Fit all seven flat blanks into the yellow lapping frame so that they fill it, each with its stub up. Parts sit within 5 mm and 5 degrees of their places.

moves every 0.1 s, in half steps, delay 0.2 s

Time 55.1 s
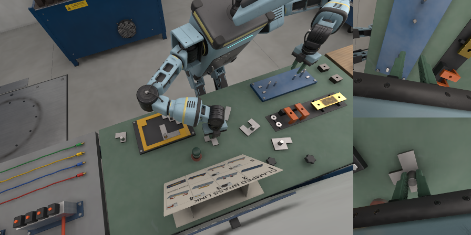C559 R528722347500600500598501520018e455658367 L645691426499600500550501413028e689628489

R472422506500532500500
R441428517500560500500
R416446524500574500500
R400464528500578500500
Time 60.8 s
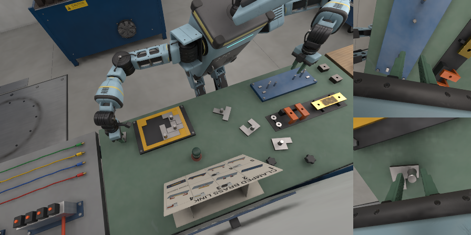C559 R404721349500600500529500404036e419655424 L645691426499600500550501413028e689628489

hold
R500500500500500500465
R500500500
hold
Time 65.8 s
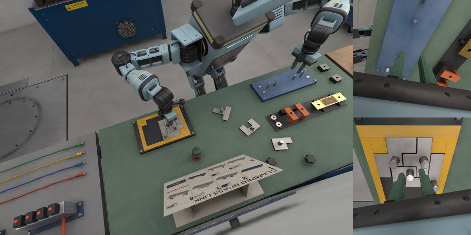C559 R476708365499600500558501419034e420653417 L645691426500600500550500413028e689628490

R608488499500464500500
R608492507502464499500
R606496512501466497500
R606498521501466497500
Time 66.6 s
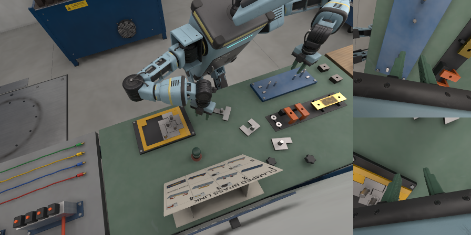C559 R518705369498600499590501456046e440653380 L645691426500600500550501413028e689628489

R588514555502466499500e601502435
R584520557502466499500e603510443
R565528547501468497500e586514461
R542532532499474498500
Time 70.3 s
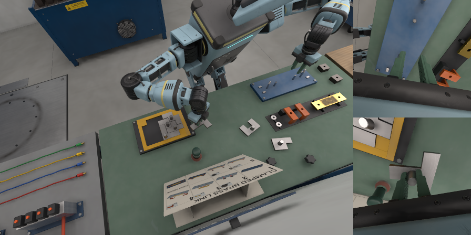C559 R507701357500600501557499582018e438652383 L645691426499600500550501413028e689628490

R393498502498438501500e448508586
R395500515500438500500
R399502524500440500500
R399504531499442503500
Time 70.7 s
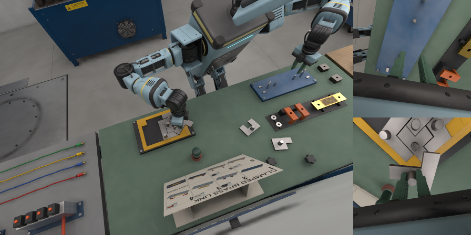C559 R482701356499600500509500600018e424653405 L645691426499600500550501413028e689628490

R402508536499442503500
R403512540501440502500e482510598
R411522540501436502500e490512591
R424534536500436500500e496508579
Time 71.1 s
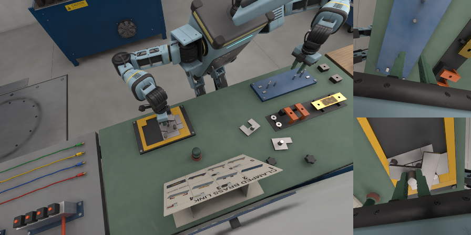C559 R463703362498600500471500596018e419654422 L645691426499600500550501413028e689628490

R455546522500458500500e498504548
R484546508e501502515
R500530500501498502500e499498498
Re500502496
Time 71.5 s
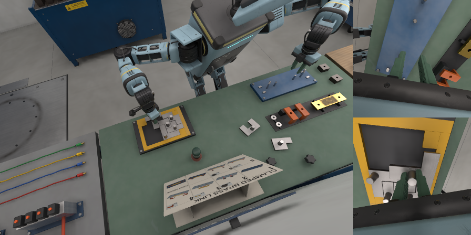C559 R450711369499600499439500579018e418656438 L645691426500600500550500413028e689628489

hold
hold
hold
hold
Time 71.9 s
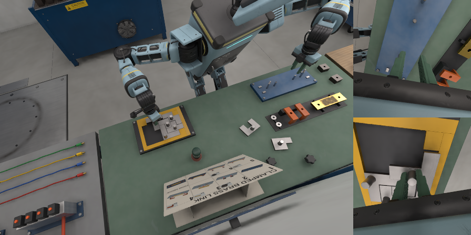C559 R450714369498600500439499579018e418656438 L645692426499600501550501413028e689628489

R500502500502500499500
R499508498
R499512498502500499500
R500514500
R500512504
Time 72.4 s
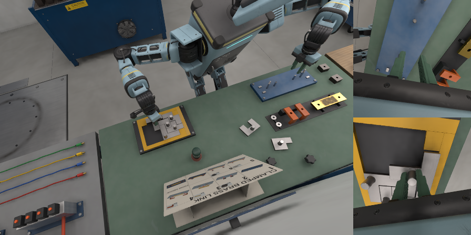C559 R450716368499600500439499579018e418656437 L645691426500600500550501413028e689628489

R500508504
R502504504
R501500502
hold
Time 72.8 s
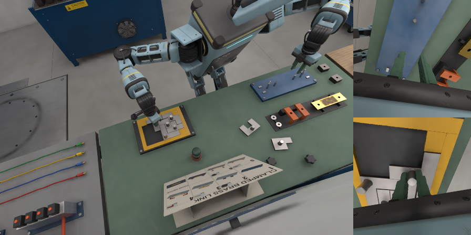C559 R450718369499600501439499579018e418656438 L645691426499600500550501413028e689628489

hold
R500500500500500500511
hold
hold
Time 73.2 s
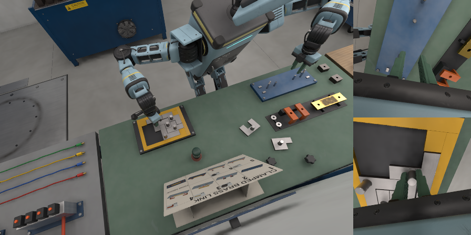C559 R450718369499600501439499579018e418656438 L645691426499600500550501413028e689628489

hold
R503484501
R506454499500498500500e501500497
R533444494500496500500e500500479
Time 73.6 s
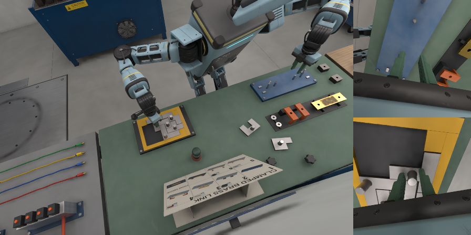C559 R450717369499600501439499579029e418655438 L645691426499600500550501413028e689628489

R571456485500494500500e502498447
R599472477502492499517e507496415
R610482476502492499500e512496403
R612488477500494500500e523494393
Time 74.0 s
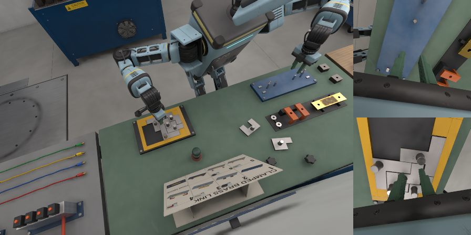C559 R460708367499600500436499577029e418655433 L645691426500600500550501413028e689628489

R610490478500494500500e529494392
R610492478499494498500e540494391
R612494477501494497500
R612496477501494497500
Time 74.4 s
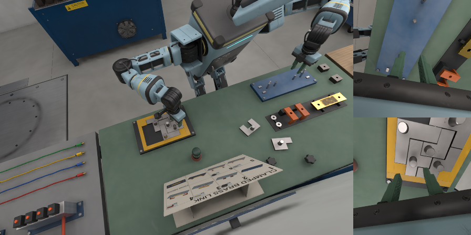C559 R484705362499600500432499574046e422654410 L645691426500600500550501413028e689628489

R611496475500494500500
R610498478500494500500
R610498478499494498500
R611498475499494498500
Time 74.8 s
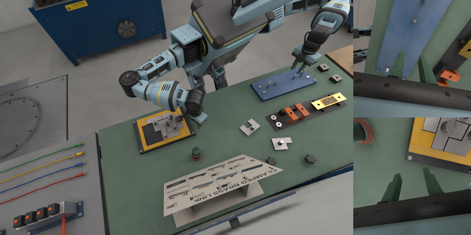C559 R508704356498600501429498571046e435652386 L645691426500600500550501413028e689628489

R610500476499494498500
R610500478499494498500e600488436
R610500478500492500500e602490444
R610500476500492500500e602494453
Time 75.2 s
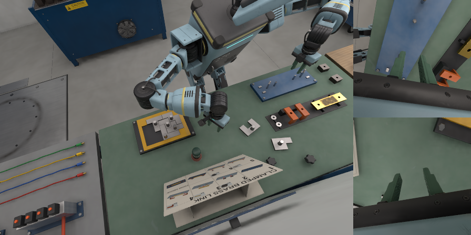C559 R535704350499600500426499567046e460651364 L645691426500600500550501413028e689628489

R610504476499494498500
R611504475499494498500
R610504476499494498500
R610504476499494498500
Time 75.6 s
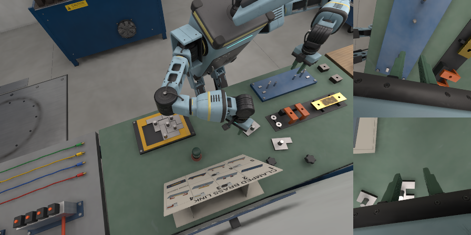C559 R556705345499600501423499564046e477650357 L645691426500600500550501413028e689628489

R608506477499494498500
R610510476497494499500
R607512475497494499500
R607514475499492498500
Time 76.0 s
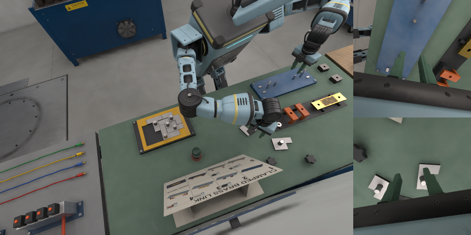C559 R582706340499600501420499560046e507652354 L645691426500600500550501413028e689628489

R607516475499492498500
R594522477497492499500
R572528482497494499500
R544524488497496499500
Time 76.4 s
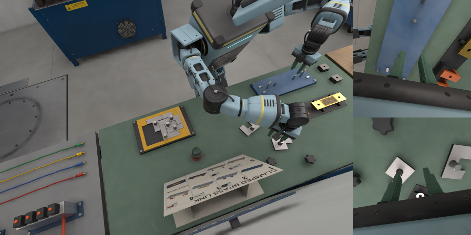C559 R605710335500600501417499555046e533654360 L645691426500600500550501413028e689628489

R517512493
hold
hold
hold
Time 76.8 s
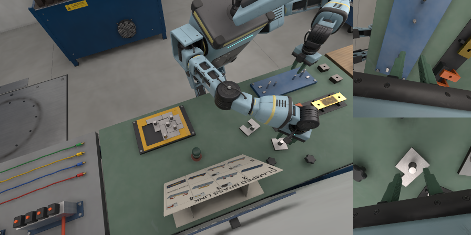C559 R611713333500600500416500554046e540655363 L645691426500600500550501413028e689628489

R499500498
hold
R498500496
hold
hold
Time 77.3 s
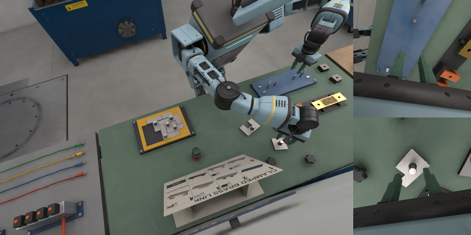C559 R611713333500600500416500554046e540655363 L645691426499600500550501413028e689628489

hold
R498522501
R496542500500500500490
R497550499
R499540498
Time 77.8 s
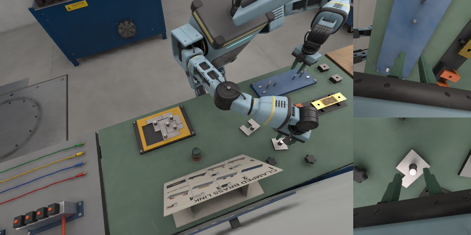C559 R610716333500600500416500554044e540658363 L645691426499600500550501413028e689628489

R501524502
hold
R500500500
R500500500500500500464
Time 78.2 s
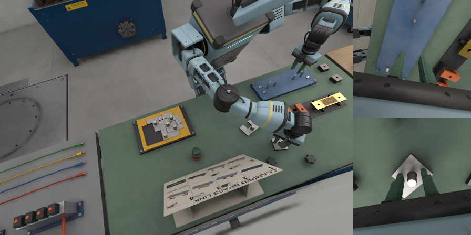C559 R610723333500600500416500554036e540661363 L645691426499600500550501413028e689628489

hold
hold
hold
hold
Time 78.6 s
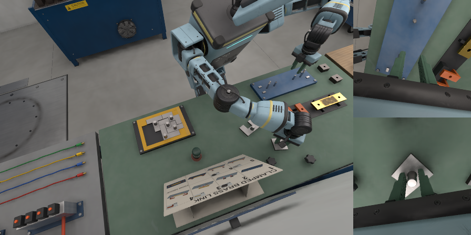C559 R610723333500600500416500554018e540660363 L645691426499600500550501413028e689628489

hold
R500472500
R494438501
R472414503499510498500
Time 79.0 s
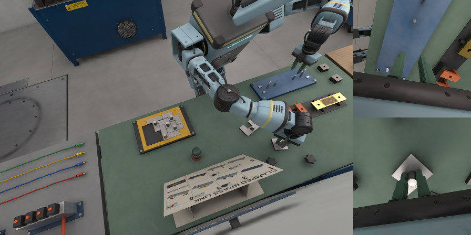C559 R610722333499600500416500554018e540660364 L645691426499600500550501413028e689628489

R444416509502520499500
R418432512502524499500e404460465
R402448516503526501500e391468469
R393464516503526501500e388480476
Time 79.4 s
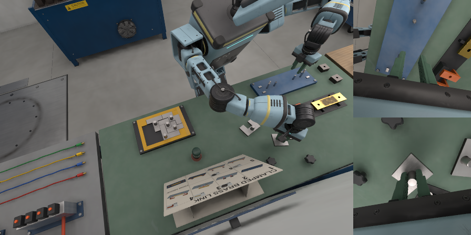C559 R604708334500600499420500559018e531653359 L645691426499600500550501413028e689628490

R394470518502524499500e388486485
R389476518501522502500e385492493
R389478518501522502500e390492502
R388482519501522502500e389496509
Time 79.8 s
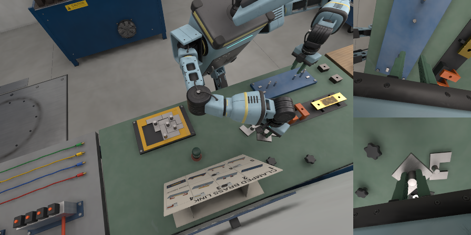C559 R582700337500600500432500573018e507648354 L645692426499600500550501413028e689628490

R389482518502522499500e391494517
R389488518503520501500e395496524
R389486516500522500500
R387490517500522500500
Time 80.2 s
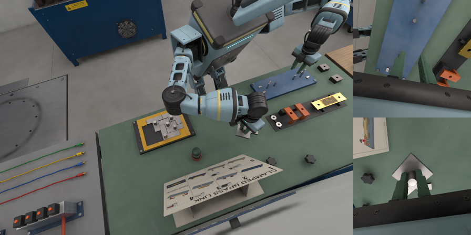C559 R555696342500600500446500584018e478647357 L645691426499600500550501413028e689628490

R389492516500520500500
R389494518501520502500
R388494519501522502500
R389496516502522499500
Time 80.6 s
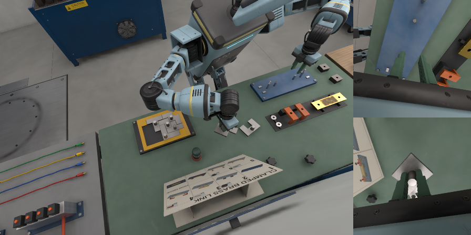C559 R531694346500600500460500592018e455648367 L645691426499600500550501413028e689628490

R389498516502520499500
R389500516501520502500
R387500517501522502500
R389502516500522500500
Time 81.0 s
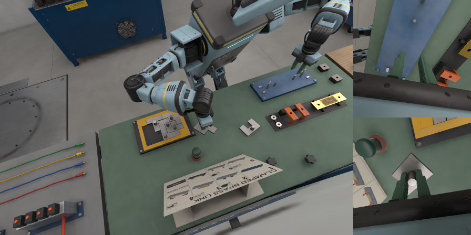C559 R511694349500600500473500596018e441650379 L645691426499600500550501413028e689628490

R389502518500520500500
R389504518498522501500e452518593
R389508518498522501500e464522589
R389510518500522500500e469518591
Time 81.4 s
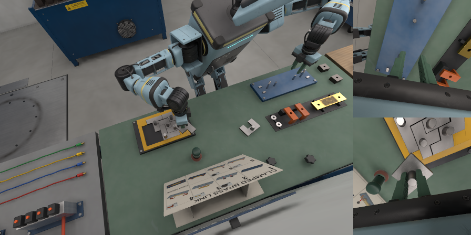C559 R483695354500600500490500600018e424654404 L645691426499600500550501413028e689628490

R391512517501522502500e479512579
R393518516501522502500e485512574
R395524515500524500500e489510569
R400536517500528500500e492506565
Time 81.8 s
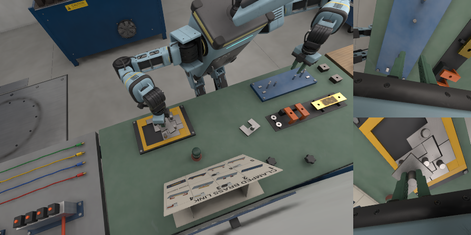C559 R462698357500600501505499600018e420657419 L645691426499600500550501413028e689628490

R414550514498526501500e496506552
R450560508501516502500e498508530
R483556502500506500500e500504509
R502532499e500504504
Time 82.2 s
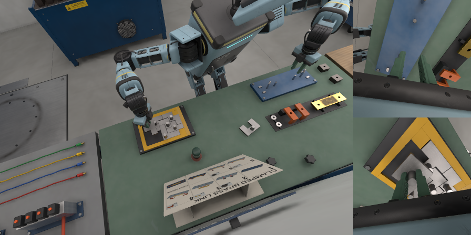C559 R441706361500600501524499597018e418659433 L645691426500600500550501413028e689628489

R502508499
hold
hold
hold
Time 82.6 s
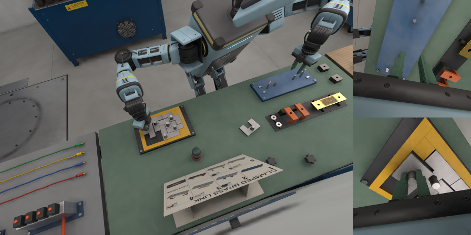C559 R439715361500600501527499596018e418660434 L645692426499600501550501413028e689629489

hold
R503498501
hold
R503496501
hold
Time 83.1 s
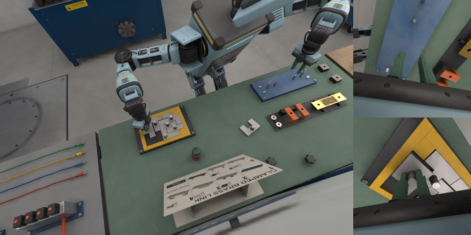C559 R439714361500600501527499596018e418660434 L645691426499600500550501413028e689629490

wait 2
R501502502500502500500
R501506502
R499512503
R499514503
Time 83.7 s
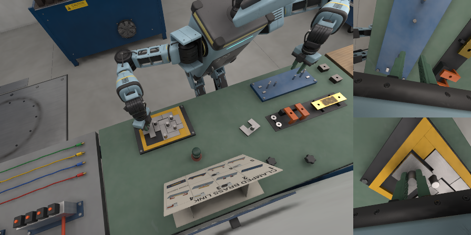C559 R440715361500600501527499596018e418660434 L645691426499600500550501413028e689629490

R499512503499500498500
R499508503
hold
hold
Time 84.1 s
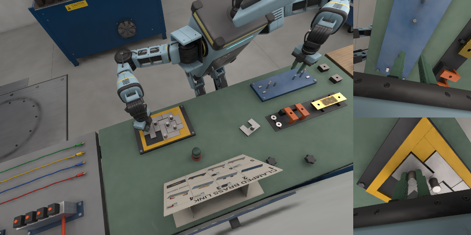C559 R440718361500600501527499596018e418660435 L645691426499600500550501413028e689629490

R500498500
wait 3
R500500500500500500511
hold
hold
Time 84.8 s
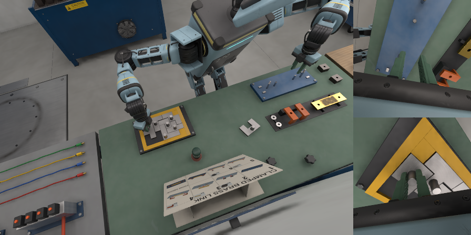C559 R439718362501600501527499596019e418660435 L645691426499600500550501413028e689629490

hold
R502486499
R504458500e500502500
R527444499
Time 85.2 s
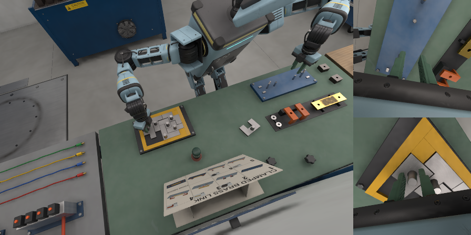C559 R439718362501600501527499596029e418660435 L645691426499600500550501413028e689629490

R565454499
R593470496500500500517
R605480497e505496445
R606486496e508498437
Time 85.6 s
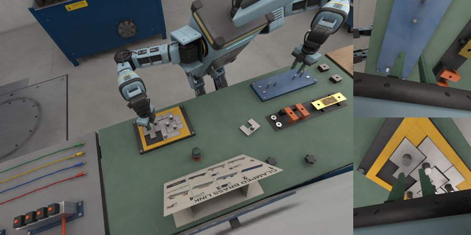C559 R452708361500600500527500596037e418658430 L645691426499600500550501413028e689629489

R606490496502500499500e512492428
R607494498e517490421
R607494498e525490414
R607496498
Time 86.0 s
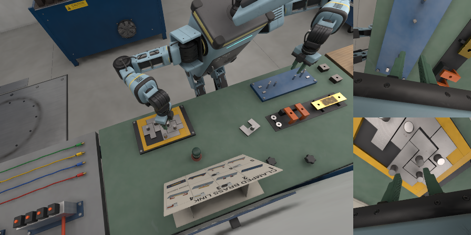C559 R474705360500600501527499596046e421657414 L645692426499600501550501413028e689628489

R607496498
R607496498
R607498498
R606500496
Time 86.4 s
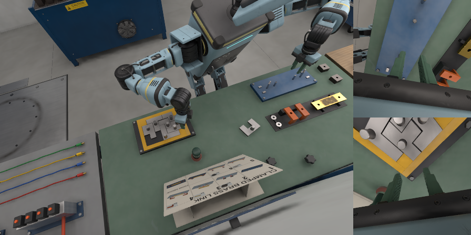C559 R497704359500600500527500596046e429653394 L645691426500600500550501413028e689628489

R606500496
R606500496e579482418
R605502497
R605502497
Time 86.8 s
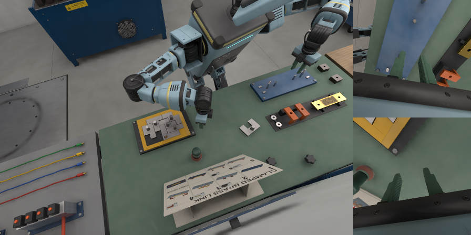C559 R520704358500600500527500596046e446650374 L645691426500600500550501413028e689628489

R607504498
R607506498
R607506498
R606508499
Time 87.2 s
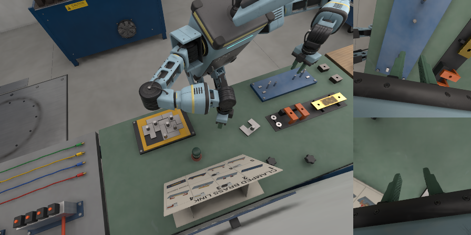C559 R543705357500600500528500596046e467648361 L645691426500600500550501413028e689628489

R605510497e603496473
R605514497e605494481
R602518496
R588524496
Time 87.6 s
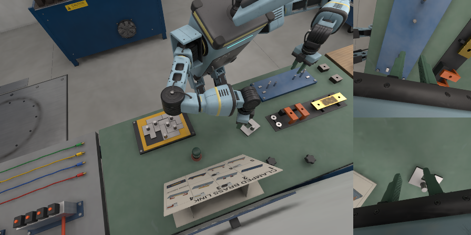C559 R566707356500600500527500596046e490648354 L645691426500600500550501413028e689628489

R566526497
R540522499
R515512499
hold
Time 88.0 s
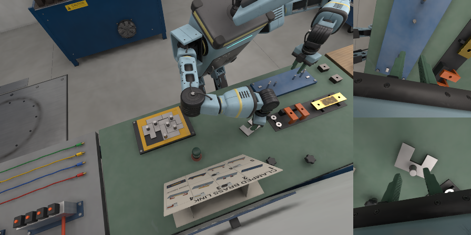C559 R581712356500600500527500596046e505650354 L645692426499600500550501413028e689628489

hold
R500500500
R500512500
R498532501
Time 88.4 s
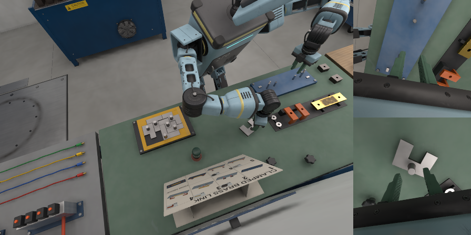C559 R581713356500600500527500596046e505651354 L645691426499600500550501413028e689628489

R498546501500500500490
R497546499
R497534499
R498516501
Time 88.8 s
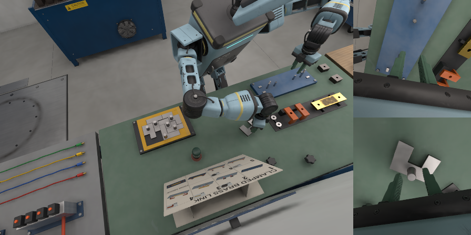C559 R581721356500600500527500596036e505655354 L645691426499600500550501413028e689628489

hold
hold
R500500500500500500464
hold
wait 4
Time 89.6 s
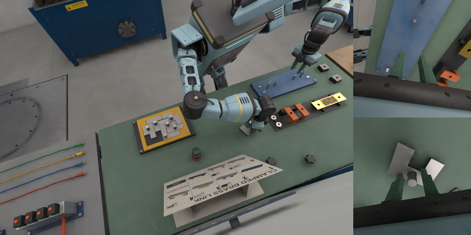C559 R581723356500600500527500596036e505656354 L645691426499600500550501413028e689628489

hold
hold
hold
hold
